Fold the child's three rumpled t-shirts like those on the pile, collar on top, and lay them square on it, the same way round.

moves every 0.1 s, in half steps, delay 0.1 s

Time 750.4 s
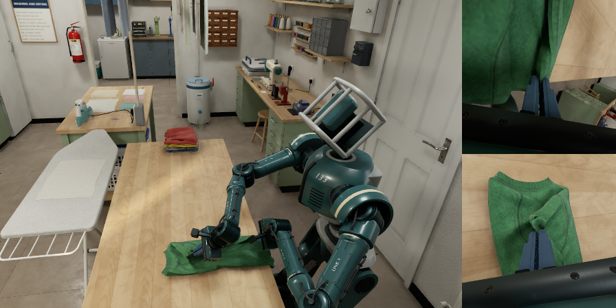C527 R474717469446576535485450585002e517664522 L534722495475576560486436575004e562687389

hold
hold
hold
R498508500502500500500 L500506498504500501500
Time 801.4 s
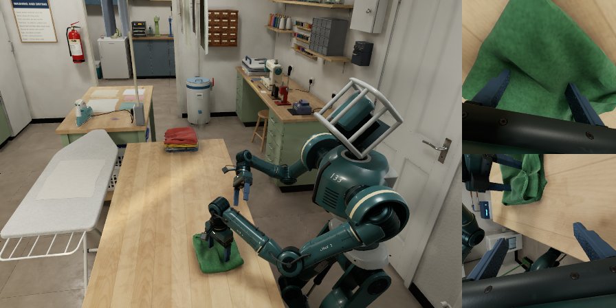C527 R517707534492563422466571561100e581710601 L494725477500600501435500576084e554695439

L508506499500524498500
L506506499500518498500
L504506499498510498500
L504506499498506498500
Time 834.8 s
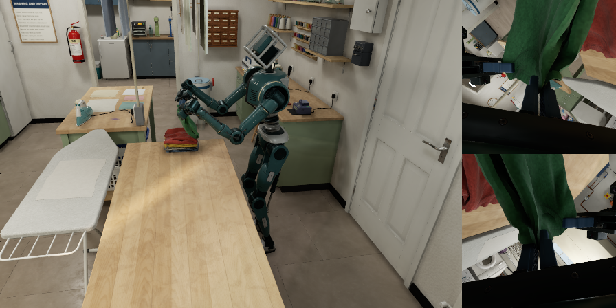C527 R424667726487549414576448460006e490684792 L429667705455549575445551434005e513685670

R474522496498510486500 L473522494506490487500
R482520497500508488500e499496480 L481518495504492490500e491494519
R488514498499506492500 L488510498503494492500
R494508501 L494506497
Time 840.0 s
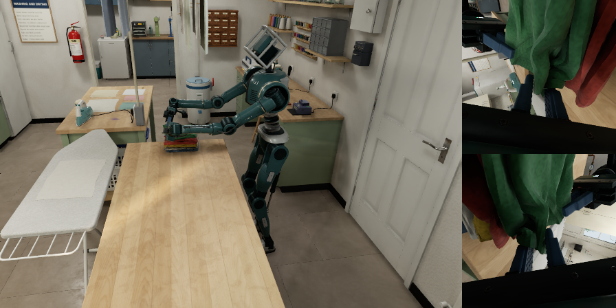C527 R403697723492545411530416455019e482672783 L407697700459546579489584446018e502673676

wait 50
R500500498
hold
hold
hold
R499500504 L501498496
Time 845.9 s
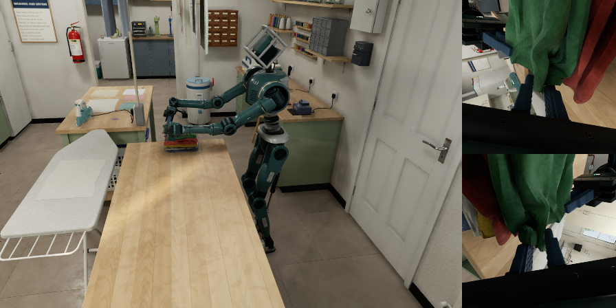C527 R402696725492545411530416455019e482672784 L408696698459546579489583446018e502674676

R493484543501498506500 L512484461497504506500
R495482546504496511500 L513482456492504509500
R499484542506494515500 L515486458488504510500
R503482543508494515500 L517484460488506512500
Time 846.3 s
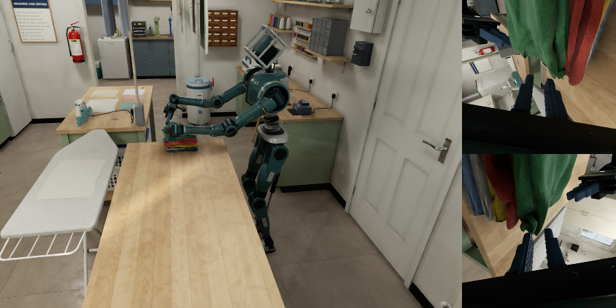C527 R401692735491546412538420454019e482673790 L412692688458547578483580442018e504675671

R507480544509494518500 L520480463486508514500
R512478536511492520500 L525478470483510516500
R516476529511488522500 L526476476481510515500
R520474526512486524500 L527476482481512517500
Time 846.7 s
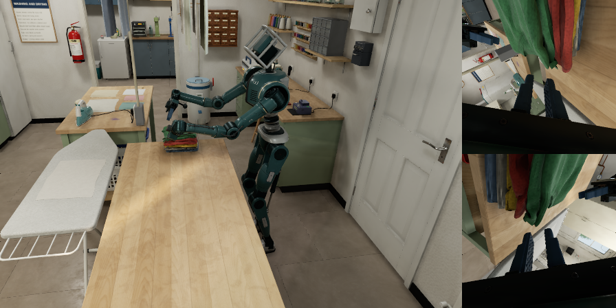C527 R403688742489550414550428451019e483676793 L416688682458551575472571436018e506677669

R523476524512486524500 L527478484481514519500
R525474522512486524500 L530474487479516519500
R527474521512486524500 L536470490479514519500
R529472521512486524500 L537468494481514517500
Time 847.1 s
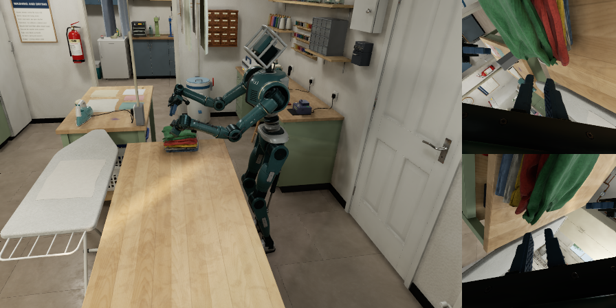C527 R408683747488556418567444452019e485679796 L422683679458557571457556429018e509680666

R531474519511488522500 L537470496483514518500
R528476513509490518500 L531476499486512514500
R523482508508492513500 L524480500488508510500
R515486505505494509500 L516486501493504507500
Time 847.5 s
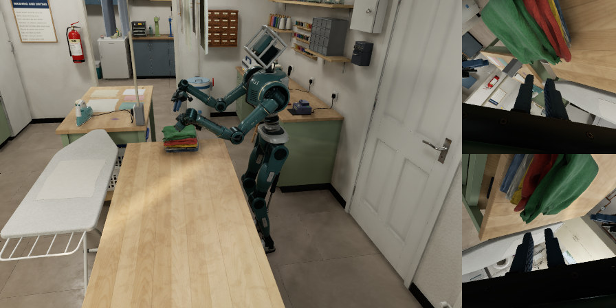C527 R414677751485560421578459454019e488682799 L430677678457561567445541427018e512683665

R510492504501496504500 L510492502495504503500
L506498503
hold
hold
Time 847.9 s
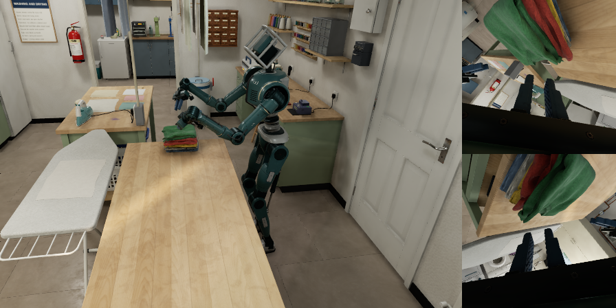C527 R416676752485561422581462455019e488683800 L432676679457562566442537427018e513684664

hold
R502504498500498502522 L498504500502500502522
R504508499499496504500 L494510499501502504500
R509518497497494506500 L490520500501508508500
R509524497496490510500 L486528500500510510500
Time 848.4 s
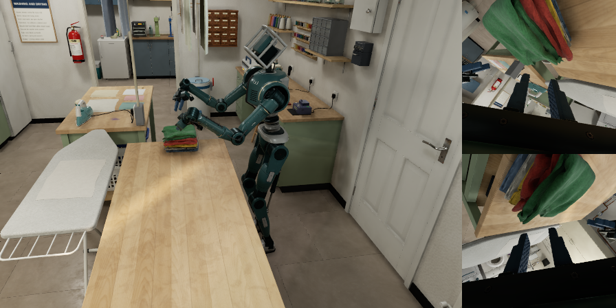C527 R417677751485560421582463457035e489683800 L431677679456560567440537428034e513684665

R511532496494486513500 L482536499502514514500
R513540494493482517500 L480540499501516518500
R513546492493482519500 L480542499501518520500
R511548492491482519500 L481544503501518520500
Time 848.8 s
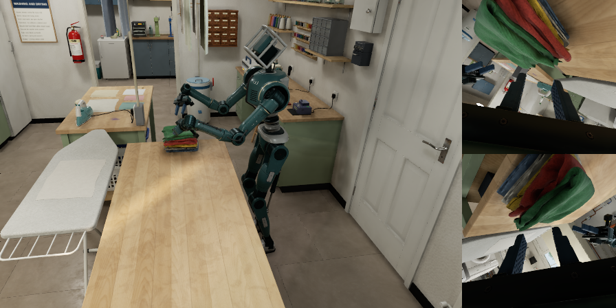C527 R419684750488555417590470468041e493688801 L427685678457555572429529436040e514684664

R511550492491482517500 L485546504503518521500
R509548493491482517500 L491548507503518521500
R507548493491482519500 L493548507501518520500
R505548495491482519500 L495550507500516522500
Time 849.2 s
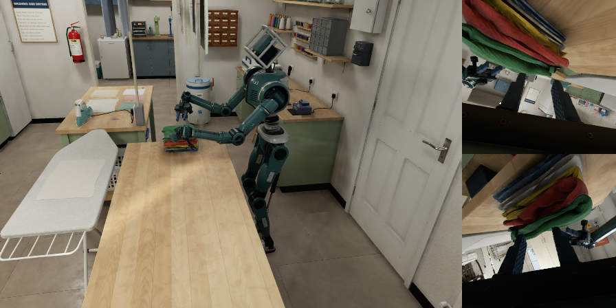C527 R422696748494547412597483484041e498692801 L424696680461547579416517448040e514684664

R503548494491482519500 L497548508502516523500
R501546494491484519500 L499546508505516521500
R501540492492486515500 L499538508503514517500
R501530492492490511500 L499530508502510514500
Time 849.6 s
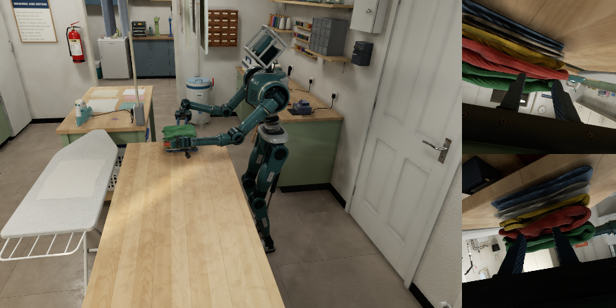C527 R422705747498541409600494495041e498693801 L423705681463540584410506458040e513683664

R501518494494494509500 L499520504500506510500
R501510496497496506500 L502512502501504506500
R500506498
hold
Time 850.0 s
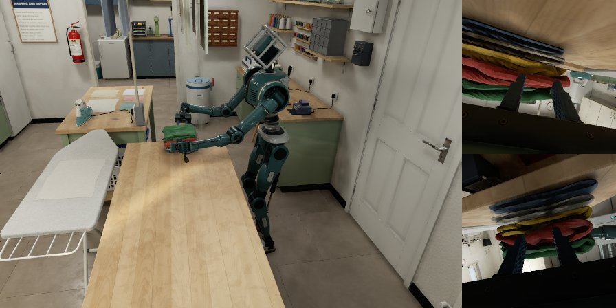C527 R423708746501537407600499500041e498692801 L424709682464536586408500462040e512682664

hold
L500500500
hold
R500498498 L498500502
R501498496
R501498492 L499498506
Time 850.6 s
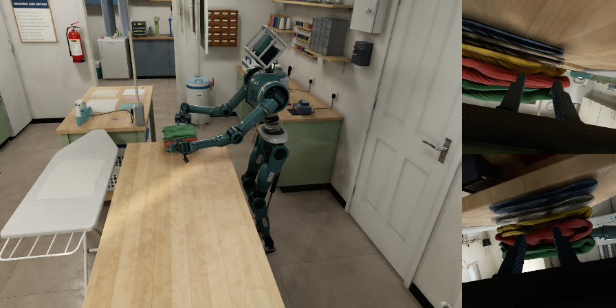C527 R423708746501537407600499500041e498692800 L423709682464537586408500462040e512682664

R502498490 L498498510
R504498490 L498500512
R504500488 L498500512
R504500488 L500500512500502500500
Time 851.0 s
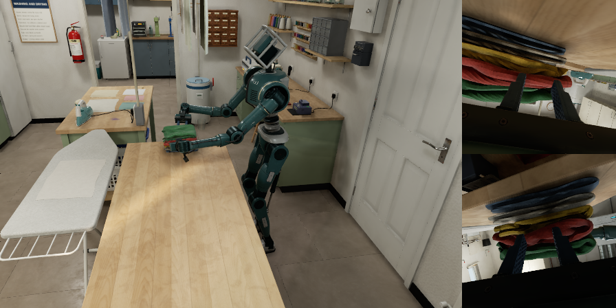C527 R423708744501537407600499500041e498693800 L423709684464537586408500462040e511682665

R502498488 L498498512
R502498490 L498498512
R504498490 L498500512
R504498488500498502500 L500500510
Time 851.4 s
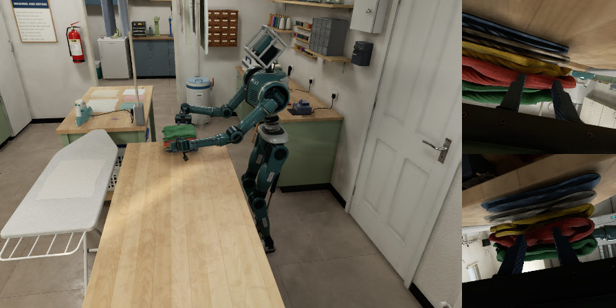C527 R424708741501537407600499500041e499693798 L422708686465537586407500463040e511682666

R504498488 L498498510
R504498488 L498498512
R504500488 L498498512
R502500488 L498500512498500500500
